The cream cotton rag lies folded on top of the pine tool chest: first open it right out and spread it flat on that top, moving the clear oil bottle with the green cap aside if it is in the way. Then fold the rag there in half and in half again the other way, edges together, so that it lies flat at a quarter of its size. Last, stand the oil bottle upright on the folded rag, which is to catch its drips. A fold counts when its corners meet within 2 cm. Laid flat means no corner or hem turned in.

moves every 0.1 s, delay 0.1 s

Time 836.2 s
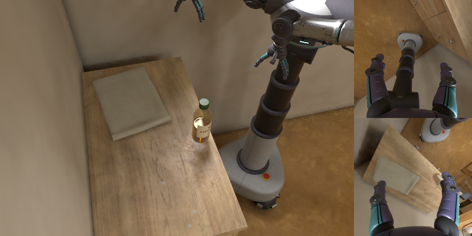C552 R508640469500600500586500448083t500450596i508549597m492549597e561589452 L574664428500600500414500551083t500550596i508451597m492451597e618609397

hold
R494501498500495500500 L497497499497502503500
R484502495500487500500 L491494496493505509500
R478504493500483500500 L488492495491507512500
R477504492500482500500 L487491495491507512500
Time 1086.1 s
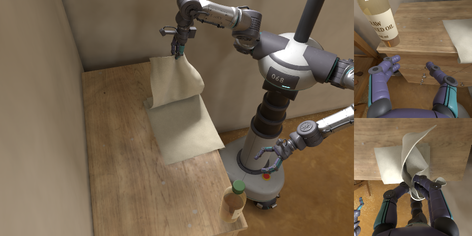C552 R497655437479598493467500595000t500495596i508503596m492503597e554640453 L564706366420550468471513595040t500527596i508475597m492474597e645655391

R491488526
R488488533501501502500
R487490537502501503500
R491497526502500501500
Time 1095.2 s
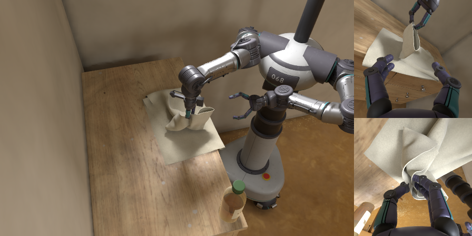C552 R510698406500600500527500596000t500496596i508502596m492503597e554658439 L548699417403522491481451585059t500536596i508465597m492465597e631673387

R504516490500490500500 L507515484495499498500
R502509495500494500500 L505512487496500499500
R501504498 L503507493498500499500
R500501499500499500500 L501502498
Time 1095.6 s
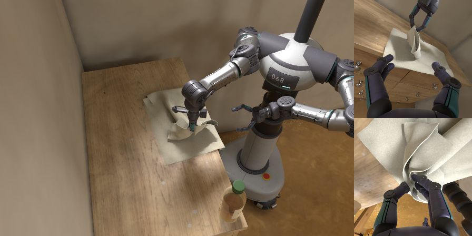C552 R512706401500600500512500599000t500496596i508502596m492503597e554662437 L551706409404524489479458588059t500536596i508465597m492465597e636676385

hold
hold
hold
hold
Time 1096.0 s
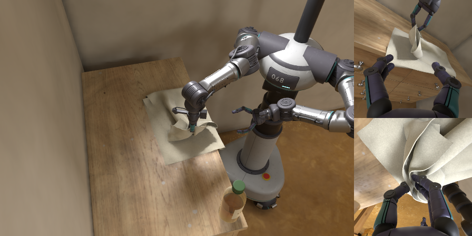C552 R512706401500600500511500599000t500496596i508502596m492503597e554662437 L551707409404525489479459589059t500536596i508465597m492465597e636677385

hold
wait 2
L487504498506504501500t500496500i500502500m500501500
L474508496511509503500t500495500i500505500m500505500
L471509496512510503500t500490500i500506500m500506500
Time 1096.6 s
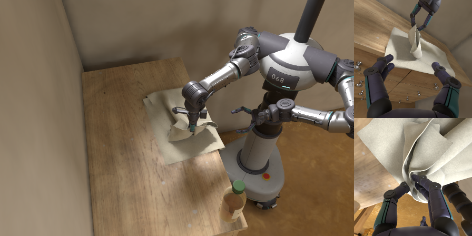C552 R512706401500600500511500599000t500496596i508502596m492503597e554662437 L549708408403524492482455588058t500535596i508465597m492465597e635678385

L474508497510508502500t500500501i500501500m500501500
L476506500506504501500t500502500i500502500m500502500
L478505501t500491499i500510499m500510499
L479505501t500501500i500501500m500501500
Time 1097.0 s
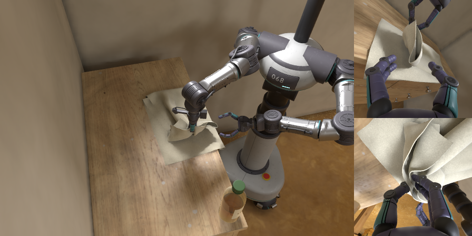C552 R512706401500600500511500599000t500496596i508502596m492503597e554662437 L537711407402521506493443582050t500531596i508469597m492469597e629687387

L481504502t500502500m500498500
L488502502
hold
L500499500
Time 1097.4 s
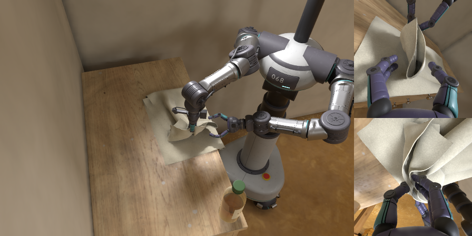C552 R512706401500600500511500599000t500496596i508502596m492503597e554662437 L529713408402521506493443582048t500531596i508471597m492471597e622689389

hold
Lt500498500i500502500m500502500
Lt500495500i500505500m500505500
Lt500495500i500505500m500505500
Lt500496500i500505500m500505500
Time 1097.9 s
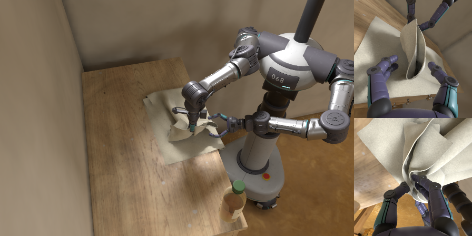C552 R512706401500600500511500599000t500496596i508502596m492503597e554662437 L529713408402521506493443582044t500528596i508473597m492473597e622688390

Lt500495500i500505500m500505500
Lt500495500i500505500m500505500
Lt500495500i500505500m500505500
Lt500495500i500505500m500505500
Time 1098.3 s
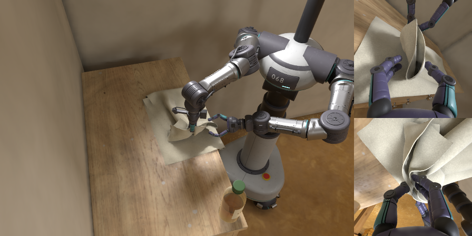C552 R512706401500600500511500599000t500496596i508502596m492503597e554662437 L529713408402521506493443582033t500523596i508479597m492478597e622688390

Lt500495500i500505500m500505500
Lt500495500i500505500m500505500
Lt500495500i500505500m500505500
Lt500495500i500505500m500505500
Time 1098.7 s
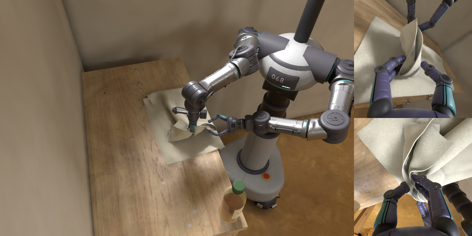C552 R512706401500600500511500599000t500496596i508502596m492503597e554662437 L529713408402521506493443582021t500517596i508484597m492484597e622688390

Lt500495500i500505500m500505500
Lt500495500i500505500m500505500
Lt500495500i500505500m500505500
Lt500495500i500505500m500505500
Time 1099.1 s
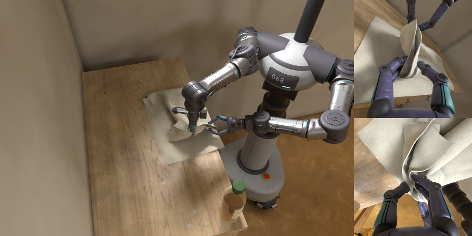C552 R512706401500600500511500599000t500496596i508502596m492503597e554662437 L529713408402521506493443582010t500511596i508490597m492490597e622688390

Lt500495500i500505500m500505500
Lt500495500i500505500m500505500
Lt500495500i500505500m500505500
Lt500494500i500506500m500506500
Lt500493499i500507499m500507499
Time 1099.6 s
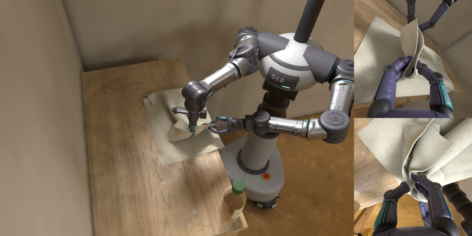C552 R512706401500600500511500599000t500496596i508502596m492503597e554662437 L529713408402521506493443582001t500507597i508495598m492494598e622688390

Lt500497498i500508498m500508498
Lt500484491i500514493m500513493
Lt500473482i500522487m500521487
Lt500467473i500527481m500526482
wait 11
R501499501500499500500
R501499501500493500500
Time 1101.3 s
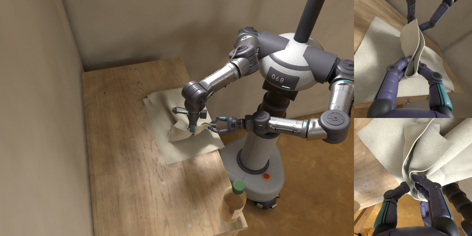C552 R512706401500600500511500599000t500496596i508502596m492503597e554662437 L529713408402521506493443582000t500506598i508496598m492497598e622688390

R500500500500486501500
R500500500500483500500
R500499500500483500500 L500499500499500500500
R499499500500483500500 L501498500497500501500
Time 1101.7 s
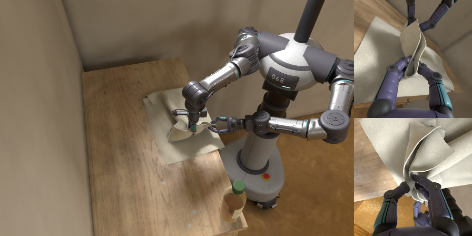C552 R512706401500600500490500599000t500496596i508502596m492503597e554662437 L529713408402521506493443582000t500506598i508496598m492497598e622688389

R499498501500483500500 L501496500494499501500
R498498501500483500500 L501494501491498501500
R498498501500483500500t500527477 L502493501490498501500
R498499501500483500500 L502493501489498501500
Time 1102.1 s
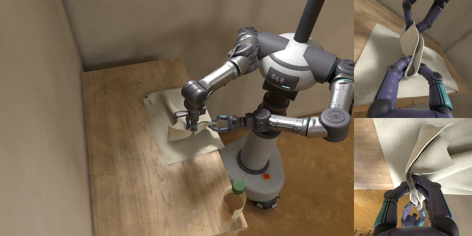C552 R511706401500600500464500593000t500496596i508502596m492503597e553662438 L529711408402520502492451587000t500506598i508496598m492497598e622686390

R498499500500483500500 L502492501489498501500
R498498500500483500500 L502492500489498501500
R499498501500483500500 L502493500490498501500
R499498501500483500500 L501494501491498501500
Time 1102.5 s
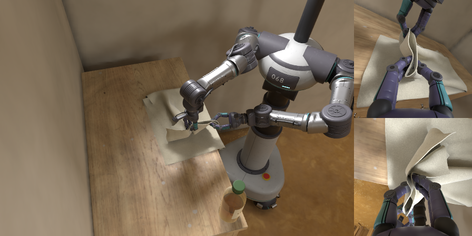C552 R510705401500600500441500581000t500497596i508502596m492503597e552661438 L530708408402519496490467594000t500506597i508496598m492497598e621681390

R498499501500485500500 L501495501493499500500
R498499500500491500500 L501497500496499500500
hold
hold
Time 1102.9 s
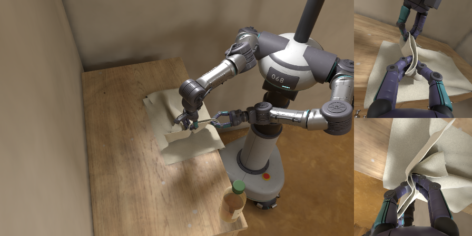C552 R510705401500600500428500569000t500496596i508502596m492503597e551661439 L531706408402518493488475596000t500506597i508496599m492497598e620678390

hold
hold
hold
hold
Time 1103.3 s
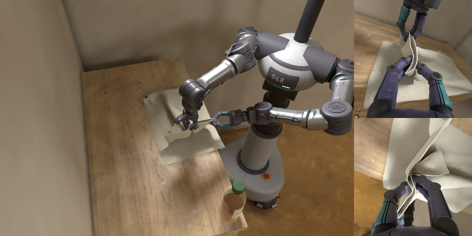C552 R510705401500600500428500569000t500496596i508502596m492503597e551661439 L531706408402517493488474596000t500506597i508496599m492497598e620678390

R500500501500507500500t500525480i500482488m500479486
R500500501500514499500t500519487i500487493m500484491
R500500500500517499500t500515491i500490495m500488493
R500499500500517500500t500512493i500493496m500490495
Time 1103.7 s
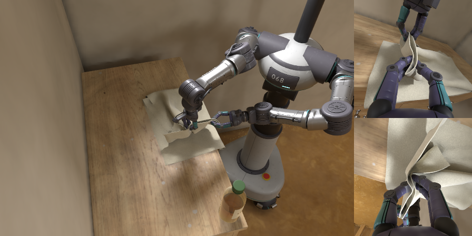C552 R510705401500600500438500579000t500496596i508502596m492503597e550661439 L531706408402517493488474596000t500506597i508496598m492497598e620678390

R500499500499517501500t500510495i500494497m500492496
R499500500499515501500t500508496i500496498m500494497
R499500500499509501500t500507497i500496499
Rt500506498i500497499m500495498
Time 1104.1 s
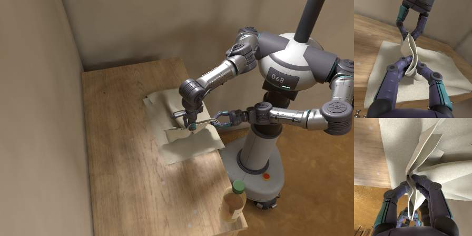C552 R509705401499600499458501591000t500496596i508503596m492504597e551661439 L531706408402517493488474596000t500506597i508496599m492497598e620678390

hold
Rt500505498i500497499m500496498
hold
R498499500500501501500t500504498i500498499
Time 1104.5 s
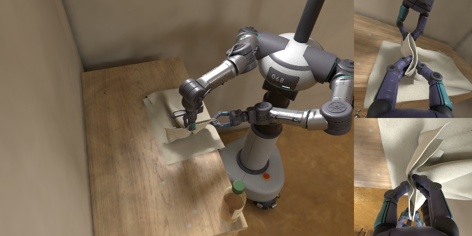C552 R509705401499600499459501591000t500496597i508504597m492504598e551661438 L531706408402518493488474596000t500506597i508496599m492497598e620678390

R496499499499503502500m500496498
R495500499498505502500 Lm500525482
R495500498498505502500
R495500498498503502500
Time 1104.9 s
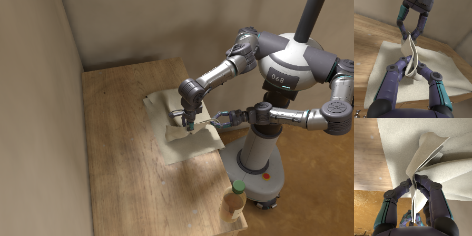C552 R508705400496600497464502593000t500495597i508505597m492505598e551661438 L530706408402517492488474596000t500506597i508496599m492497597e620678390

R494500499498501502500 Li500527480
R494500499498500502500
R494499498499500502500
R493499498499500502500t500505498
